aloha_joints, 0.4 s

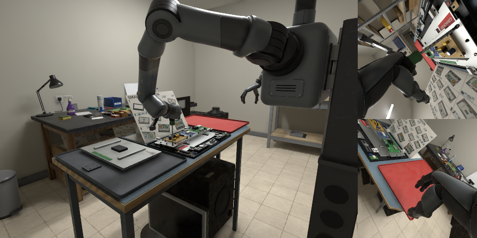R joints -43 98 14 82 -35 47 106, 447 -535 184, 0 1 -100, 86 51 0, 63, tips 16 7 123, 27 86 125, 6 86 125, -16 86 121. L joints 95 71 -128 96 -132 -44 128, 574 139 179, 85 -50 -18, 53 83 18, 29, tips 17 6 124, 24 -40 68, 6 -39 65, -13 -39 59. Torso joints 741. Base. Camera -131 809 370, 67 -71 -22, -73 -69 -1
[1.657, 1.239, -2.233, 1.672, -2.311, -0.769, 2.227, 0.31, 0.017, 0.006, 0.124, 0.024, -0.040, 0.068, 0.006, -0.039, 0.065, -0.013, -0.039, 0.059, -0.745, 1.706, 0.250, 1.437, -0.618, 0.828, 1.858, 0.65, 0.016, 0.007, 0.123, 0.027, 0.086, 0.125, 0.006, 0.086, 0.125, -0.016, 0.086, 0.121, 0.741, 0.000, 0.000, 0.000]

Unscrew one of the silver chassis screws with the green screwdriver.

[1.491, 1.367, -2.080, 1.807, -1.956, -0.550, 1.880, 0.32, 0.017, 0.006, 0.124, 0.024, -0.041, 0.066, 0.006, -0.041, 0.060, -0.013, -0.040, 0.059, -0.748, 1.707, 0.255, 1.437, -0.620, 0.829, 1.862, 0.65, 0.017, 0.008, 0.123, 0.027, 0.085, 0.125, 0.006, 0.087, 0.125, -0.016, 0.086, 0.121, 0.740, 0.000, 0.000, 0.000]
